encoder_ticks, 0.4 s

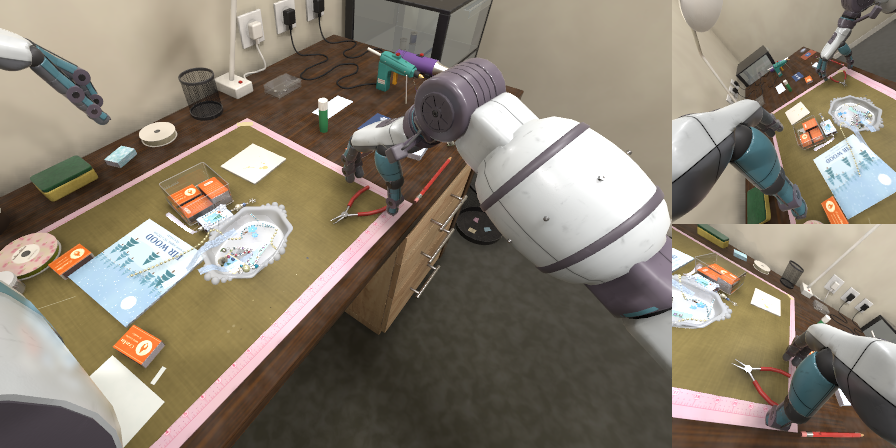R joints 99 6 -67 94 60 -72 3, 664 291 34, 0 0 -100, 27 96 0, 92, tips 22 2 153, 30 114 154, 6 115 154. L joints -8 47 89 133 89 -98 0, 317 602 209, 0 0 -100, -100 0 0, 119, tips 21 14 152, 30 -130 154, 6 -130 154. Torso joints 280. Camera 240 48 475, 53 41 -74, 61 -79 0
3172,2121,1281,3121,2733,1226,2087,92,22,2,153,30,114,154,6,115,154,1959,2581,3061,3560,3065,929,2045,119,21,14,152,30,-130,154,6,-130,154,280

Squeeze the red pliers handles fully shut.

3163,2122,1279,3120,2729,1234,2085,93,22,2,153,30,114,155,6,115,154,1959,2581,3061,3560,3065,929,2045,119,21,13,152,30,-130,154,6,-130,154,280
